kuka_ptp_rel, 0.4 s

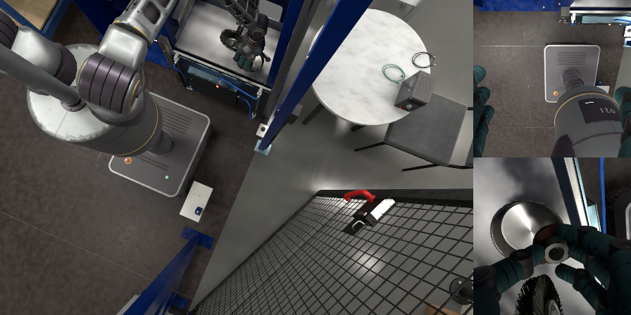R joints -4 98 -59 79 -91 -45 -56, 630 -387 103, 1 11 -99, -94 33 3, 36, tips 0 -26 230, 37 18 231, 0 38 237, -37 17 231. L joints -76 -8 -60 144 -34 52 130, 355 189 706, 0 0 -100, 0 -100 0, 202, tips 0 120 232, 37 -117 235, 0 -117 235, -37 -117 235. Torso joints 281. Camera -96 -615 1538, 12 4 -99, 39 -92 1

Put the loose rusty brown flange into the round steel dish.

R: PTP_REL {A1 1.61, A2 1.32, A3 -2.01, A4 -5.93, A5 -5.37, A6 -2.23, A7 -6.87}
R: GRIP(21.0)
R: SET_index({index_x 0.0, index_y -1.0, index_z 0.1})
R: SET_middle({middle_x 0.0, middle_y -3.7, middle_z -1.2})
R: SET_ring({ring_x 0.0, ring_y -2.4, ring_z 0.0})
